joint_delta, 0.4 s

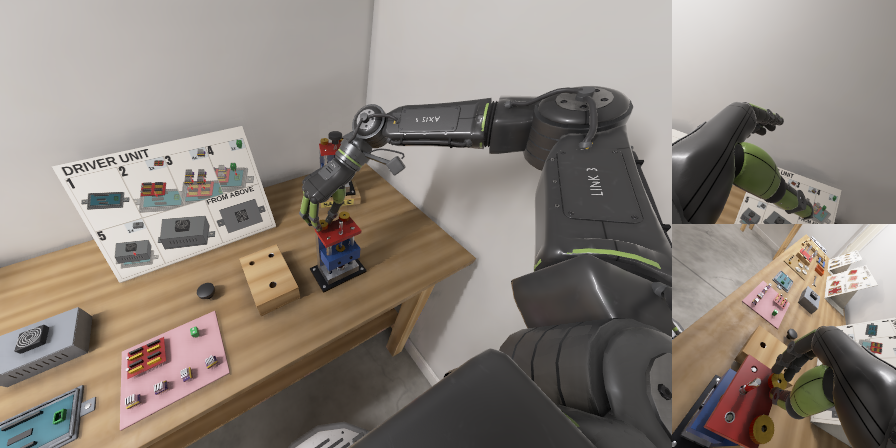R joints 110 54 -121 90 -34 60 101, 467 -209 178, 0 12 -99, -4 99 12, 13, tips 14 31 124, 24 59 126, 5 59 125, -10 43 55, -22 42 50. L joints 104 56 -33 126 66 -94 106, 398 192 608, 65 -64 -41, -76 -54 -37, 96, tips 15 12 123, 21 -106 124, 4 -106 125, -13 -107 122, -28 -104 102. Torso joints 472. Base. Head -29 45. Camera 95 -40 582, 62 -34 -71, -48 -88 0

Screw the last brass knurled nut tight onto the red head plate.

R513518487531485456547487t502516495i498491497m500493497r500499501l501499501 B500500500
